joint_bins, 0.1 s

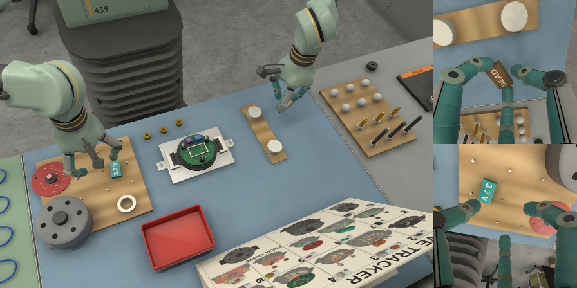R joints 110 38 -109 113 -106 94 -31, 453 -169 85, 0 0 -100, -28 -96 0, 62, tips 0 -44 146, 31 18 146, -32 18 146. L joints 99 61 -94 109 -121 112 -149, 455 336 81, 0 0 -100, -94 -33 0, 34, tips 0 18 146, 27 -10 149, -27 -10 149. Torso joints 254. Base. Camera 845 -93 721, -44 27 -86, 40 91 8

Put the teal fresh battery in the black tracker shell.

127 123 129 125 129 127 126 104 128 130 128 125 126 127 132 127 127 128 130 127 127 128 128 125 31 128 127 128 128 128 128 128 128 128 128 128 128 128
